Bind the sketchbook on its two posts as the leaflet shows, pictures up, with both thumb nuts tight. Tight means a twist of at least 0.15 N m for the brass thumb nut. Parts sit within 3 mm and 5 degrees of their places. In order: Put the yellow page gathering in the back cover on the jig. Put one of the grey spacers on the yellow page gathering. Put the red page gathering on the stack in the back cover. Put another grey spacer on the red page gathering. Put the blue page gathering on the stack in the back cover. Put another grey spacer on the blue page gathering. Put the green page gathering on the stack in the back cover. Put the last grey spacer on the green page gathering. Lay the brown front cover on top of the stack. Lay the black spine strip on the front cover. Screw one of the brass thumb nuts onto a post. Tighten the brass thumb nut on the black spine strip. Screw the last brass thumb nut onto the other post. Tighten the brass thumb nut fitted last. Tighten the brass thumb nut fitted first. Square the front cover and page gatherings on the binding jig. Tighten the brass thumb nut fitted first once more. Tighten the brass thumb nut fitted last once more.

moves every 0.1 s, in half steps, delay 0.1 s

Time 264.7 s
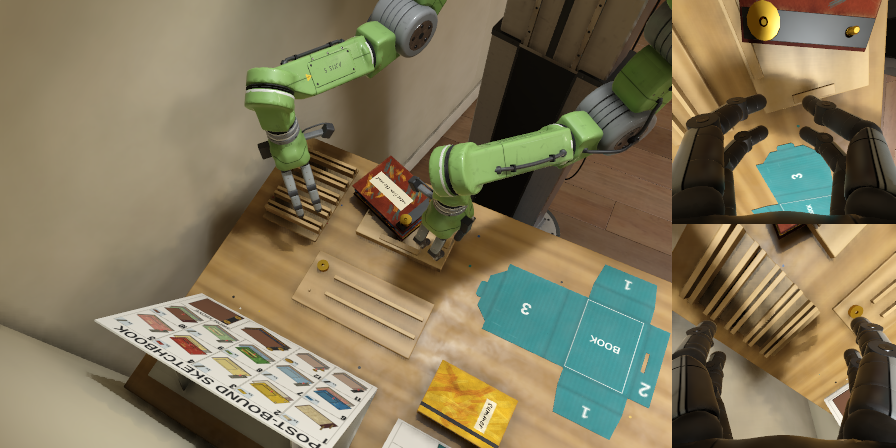C562 R458725389504600494531494405126t519426647i518574647m482574647r482426647e514677443 L529738360500600501573499568034t519525647i518475647m482475646r482525647e599687389

R536514504496462500500 L503496501
R536516503496462500500 L503496501
R538520504496462500500 L503496501
R538520504494462500500 L503496501
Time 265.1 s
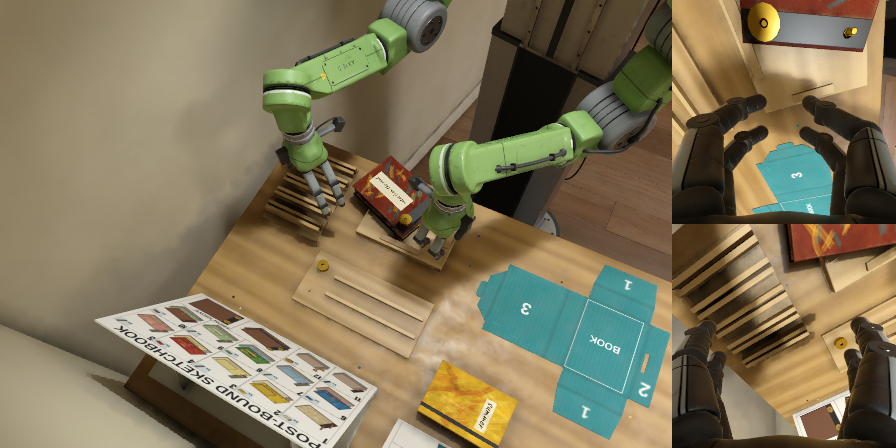C562 R466729389505600493556491417126t519426647i518574647m482574647r482426647e519678447 L529737360500600501573499568034t519525647i518475647m482475646r482525647e599687389

R535518505494462500500 L503496501
R531514507494462502500 L503496501
R527508508494462502500 L503496501
R524504512494462502500 L502496499
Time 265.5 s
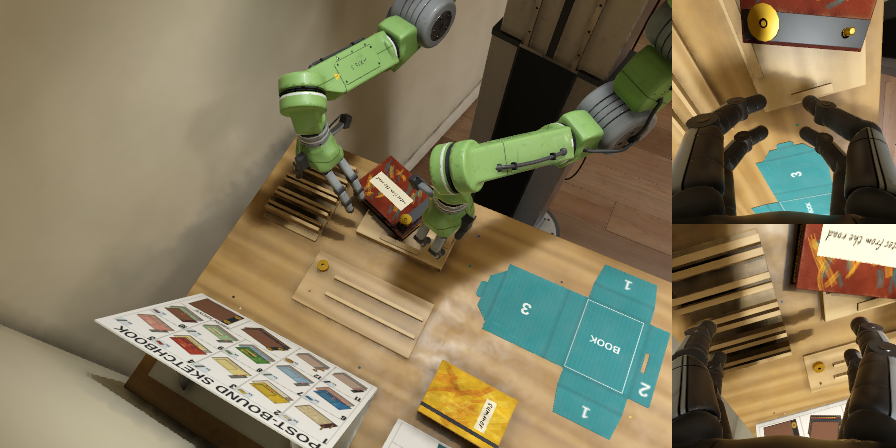C562 R473732390507599490576489436126t519426647i518574647m482574647r482426647e523679451 L529736360500600501573499568034t519525647i518475647m482475646r482525647e599687389

R524500516494462502500 L503496501
R525500518494462502500 L501496502
R525502518494462502500
R526502515493462503500 L501496502
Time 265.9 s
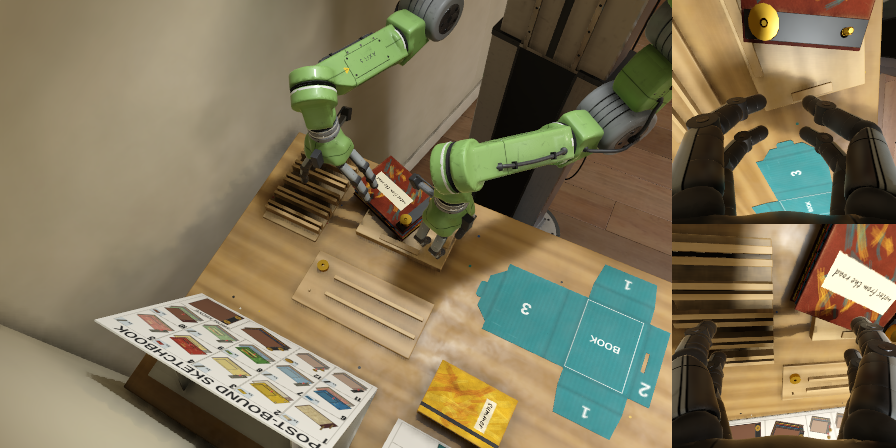C562 R478733393508599488591488459126t519426647i518574647m482574647r482426647e527679455 L529736360500600501573499568034t519525647i518475647m482475646r482525647e599687389

R528502514493462503500
R528502514494462502500 L502498499
R526502515494462502500 L502498499
R526504515494462502500 L502496499
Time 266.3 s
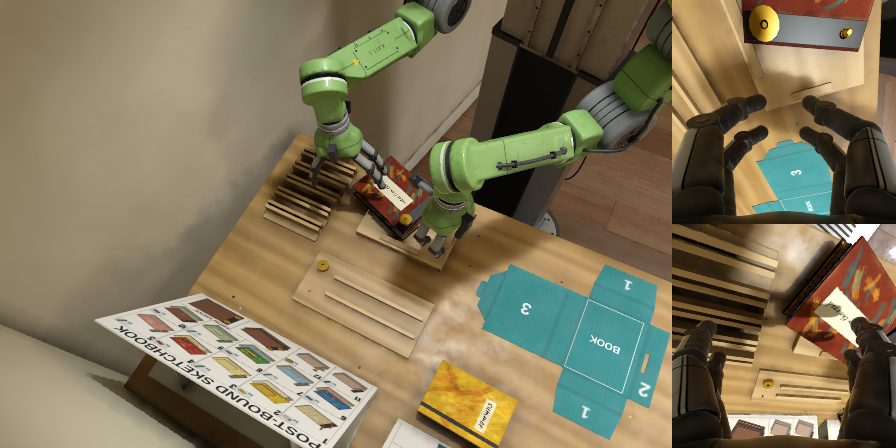C562 R483734396509599486598489486126t519426647i518574647m482574647r482426647e531679459 L529735360500600501573499568034t519525647i518475647m482475646r482525647e598687389

R526502515493462503500 L503496501
R526502515493462503500 L503496501
R520502516493462503500 L501496502
R516504517493462505500 L501494502
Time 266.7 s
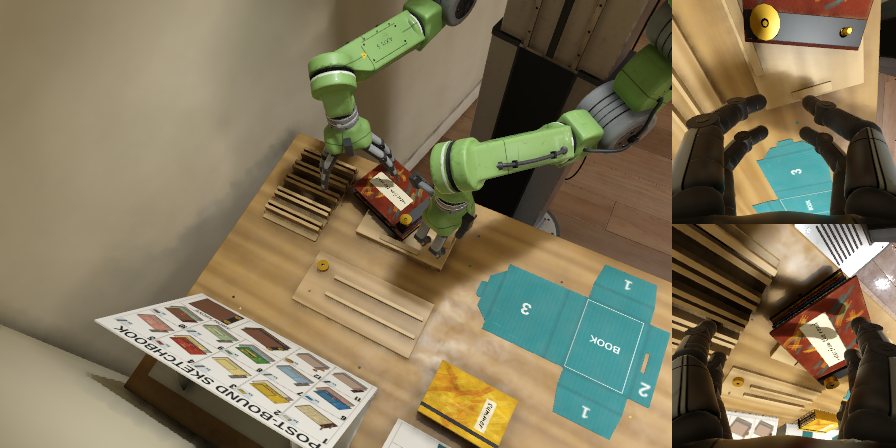C562 R488734399511598484599491514126t519426647i518574647m482574647r482426647e535678463 L529735360500600501573499568034t519525647i518475647m482475646r482525647e598687389

R514504518493462505500
R514504518493464503500 L503496501
R510502513493472503500 L503496501
R508500508496484502500 L500494500
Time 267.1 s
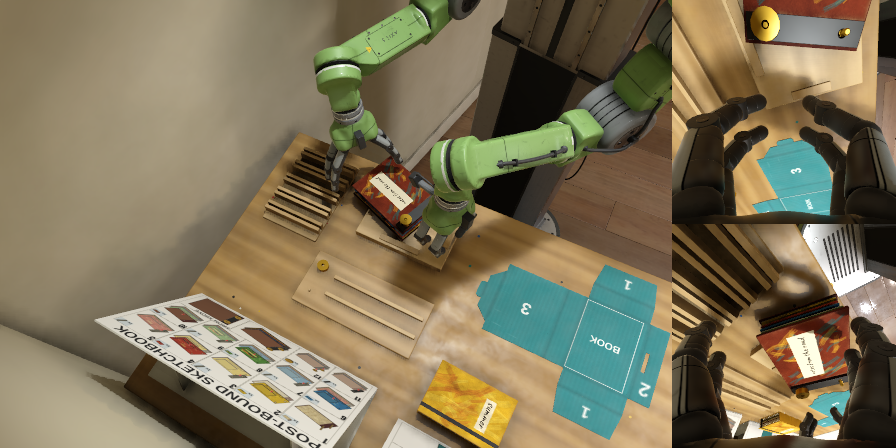C562 R491735402513598483592495540126t519426647i518574647m482574647r482426647e539677466 L529734360500600501573499568034t519525647i518475647m482475646r482525647e598686389

hold
hold
hold
R501500502501498502500
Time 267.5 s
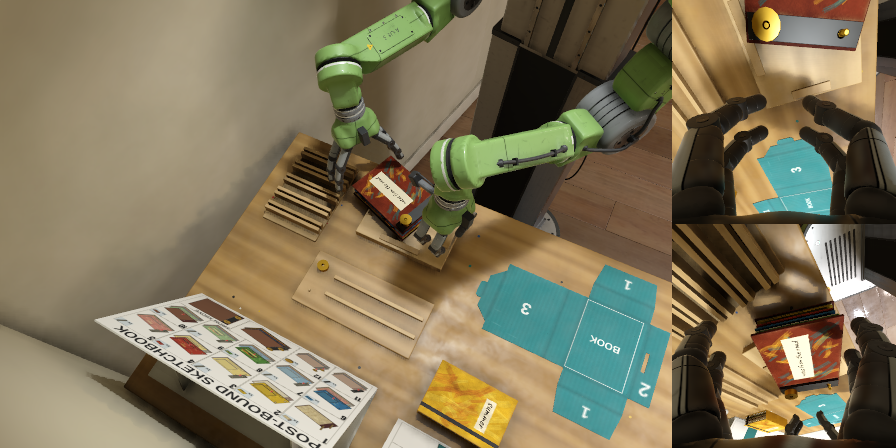C562 R492735403513597482589496546126t519426647i518574647m482574647r482426647e540677466 L529734360500600501573499568034t519525647i518475647m482475646r482525647e598686389

R503502501501496502500
R506506504502492504500
R507508506502490504500
R509508507502486506500
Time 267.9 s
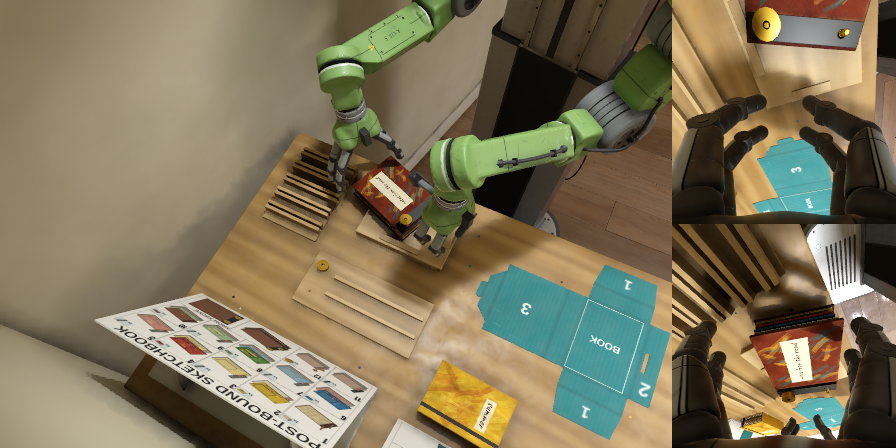C562 R493736404512598483587497550126t519426647i518574647m482574647r482426647e540677467 L529734360500600501573499568034t519525647i518475647m482475646r482525647e598686389

R509508507502484506500
R509510507502484506500
R509510505502486506500
R509510505502488504500
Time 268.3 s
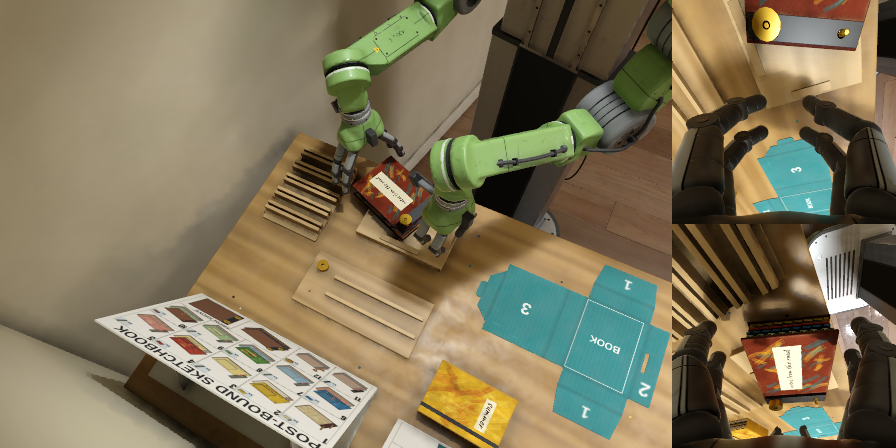C562 R494738405511598486581500559126t519426647i518574647m482574647r482426647e541677468 L529734360500600501573499568034t519525647i518475647m482475646r482525647e598686389

R508510503502490504500
R505512502
R503514501
R502514499
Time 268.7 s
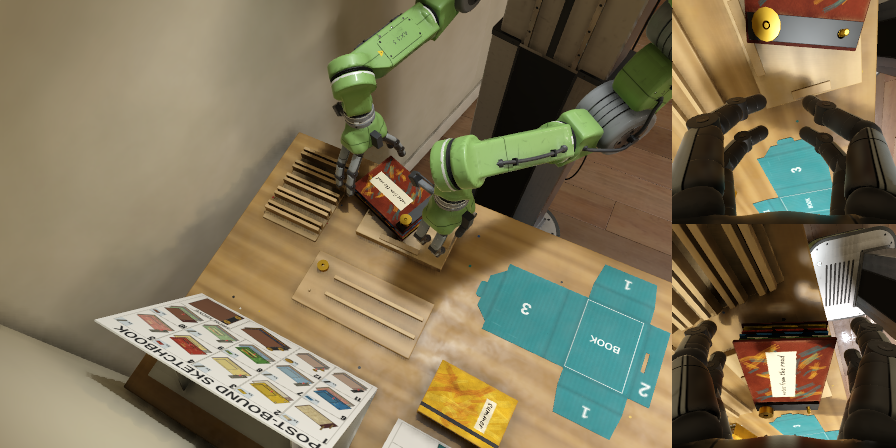C562 R495741405509599488577501563126t519426647i518574647m482574647r482426647e541677469 L529734360500600501573499568034t519525647i518475647m482475646r482525647e598686389

R504514498
R503510501
R501506502
hold
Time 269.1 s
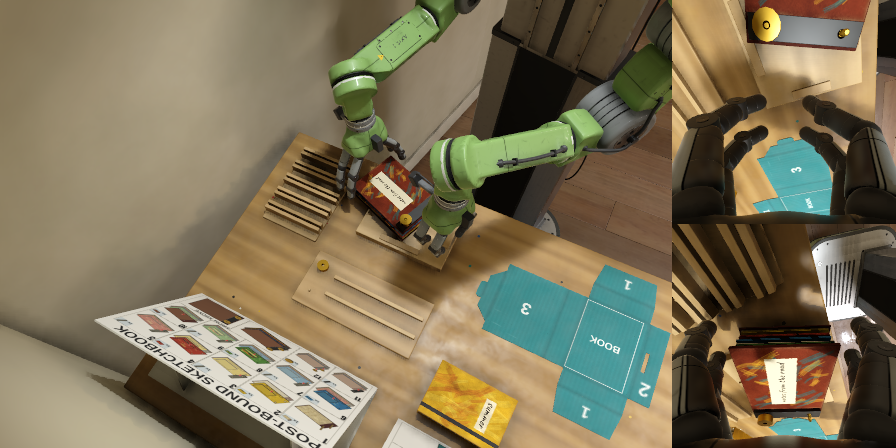C562 R495743405509599488578501563126t519426647i518574647m482574647r482426647e541678469 L529734360500600501573499568034t519525647i518475647m482475646r482525647e598686389

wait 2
Rt500506500i500495500m500494500r500505500
Rt500512500i500489500m500489500r500511500
Rt500511499i500489499m500489499r500510499
Rt500504501i500497501m500498501r500502501
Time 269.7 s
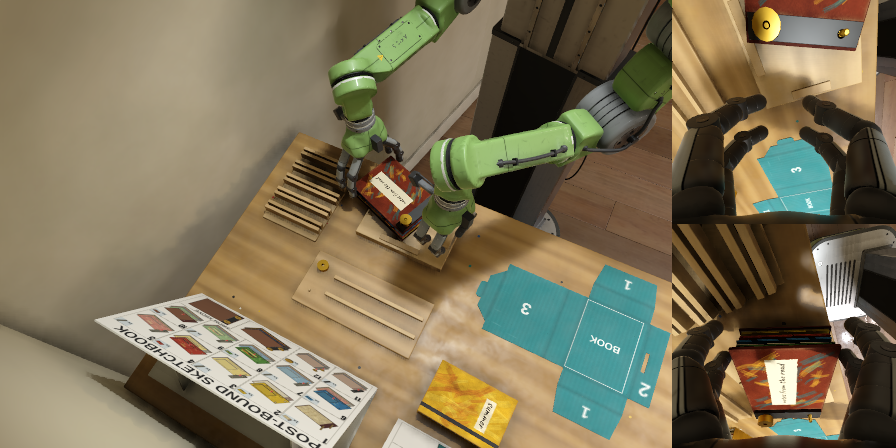C562 R495744405509599488578501563114t519435647i518565647m482565647r482435648e541678469 L529734360500600501573499568034t519525647i518475647m482475646r482525647e598686389

Rt500507502i500486503m500485503r500514503
Rt500518503i500469503m500467503r500532503
Rt500527501i500457499m500454499r500545499
Rt500521500i500467497
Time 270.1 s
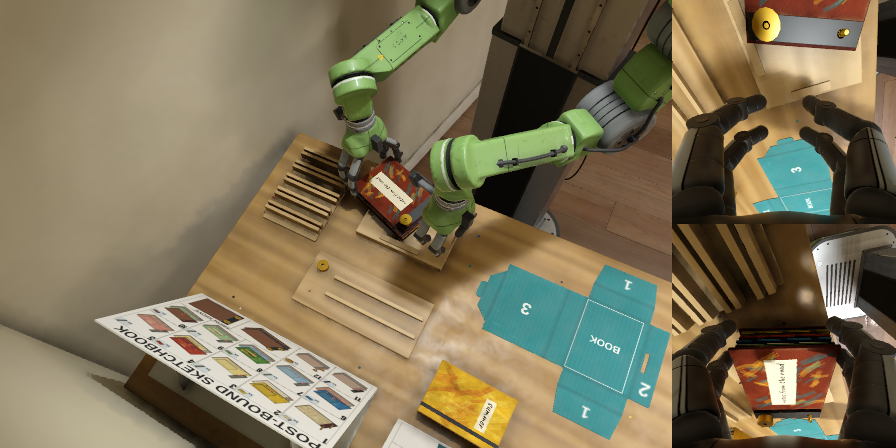C562 R495744405509599488578501563077t519450650i518543650m482562648r482438648e541678469 L529734360500600501573499568034t519525647i518475647m482475646r482525647e598686389

Rt500482497i500525497m500498499r500502498
Rt500477497m500498498
Rr500503498
Rm500495499
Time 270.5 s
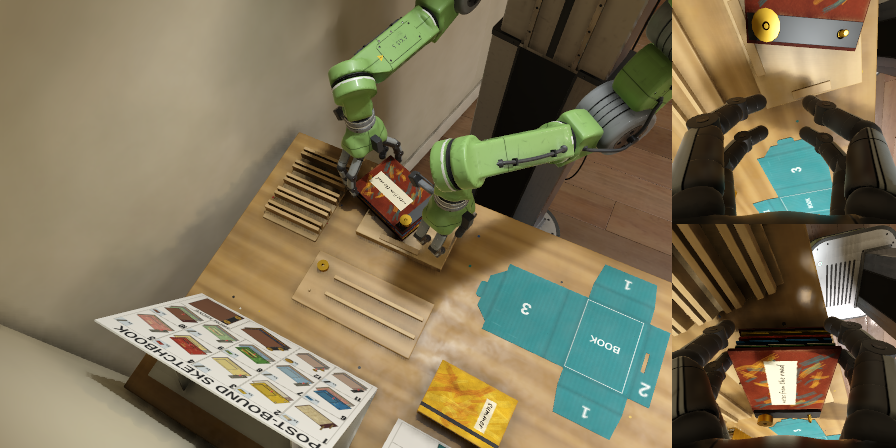C562 R495744405509599488578500563096t519442647i518553649m482564646r482436646e541678469 L529734360500600501573499568034t519525647i518475647m482475646r482525647e598686389

Rr500505500
Rm500494501
Rm500494502r500506501
Rm500493502
Rr500507501
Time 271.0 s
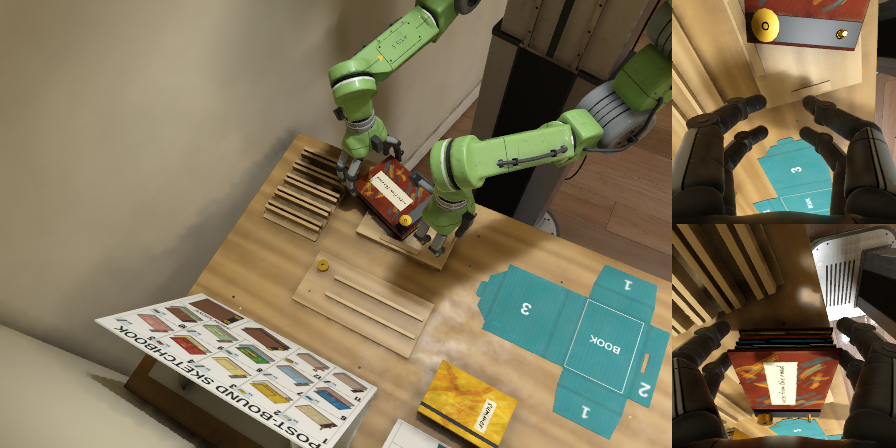C562 R495744405509599488578500563104t519440646i518560647m482563645r482437645e541678469 L529734360500600501573499568034t519525647i518475647m482475646r482525647e598686389

Rm500492502
Rr500508502
Rm500491502r500509502
Rm500490502
Rr500509502
Rm500489502r500510502
Rm500489503
R499500498498498501500r500511502
R497500497498494501500m500488503
R496498495500492500500r500512502
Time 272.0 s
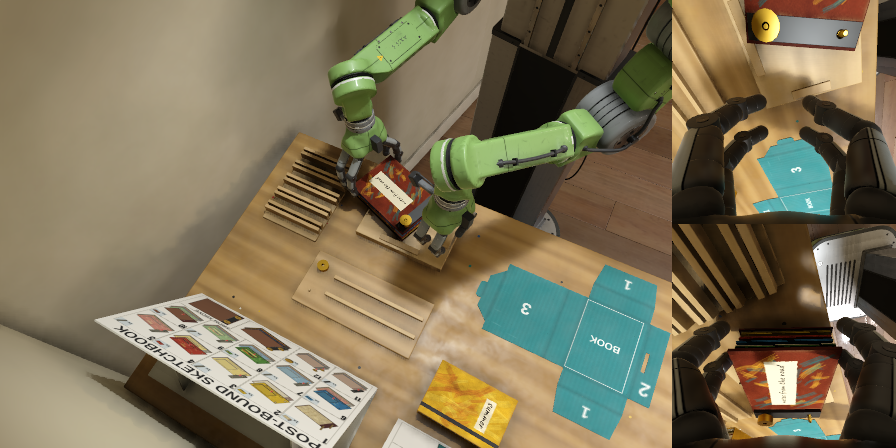C562 R495744405510599487577501564104t519440646i518560647m482563646r482437646e541678469 L529734360500600501573499568034t519525647i518475647m482475646r482525647e598686389

R493498494500492500500m500487502
R493500494497490499500m500486502r500513502
R493500494497490499500
R492498492497490499500m500485502
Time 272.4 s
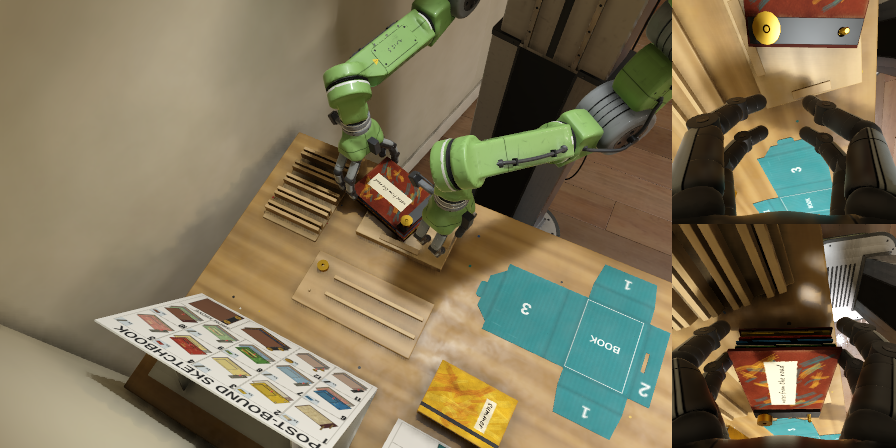C562 R494744404511599487573500569104t519440646i518560647m482563647r482437646e539678467 L529734360500600501573499568034t519525647i518475647m482475646r482525647e598686389

R492498492497490499500r500514503
R494498492497490499500
R496498491497490499500m500484501r500515502
R496498491497490499500
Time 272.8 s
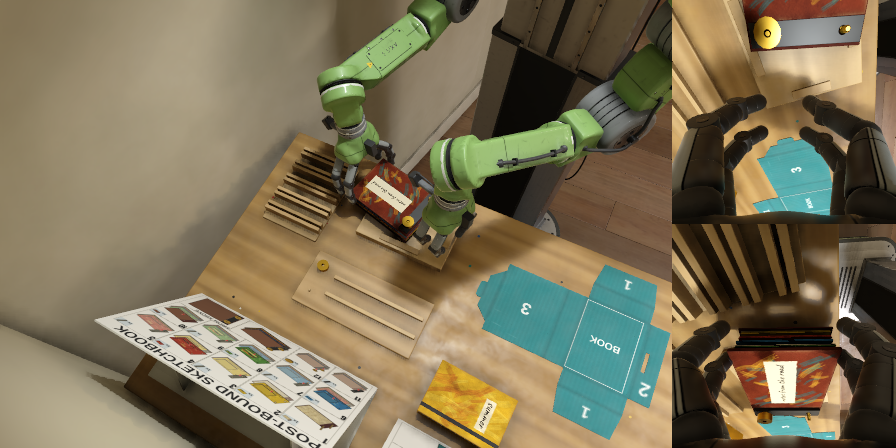C562 R492744402513598487568500573104t519440646i518560647m482562647r482437647e537679465 L529734360500600501573499568034t519525647i518475647m482475646r482525647e598686389

R496500491499490498500r500516502
R494500490499490498500m500484502r500517502
R494498490497488499500
R496498491497490499500m500491502r500510501
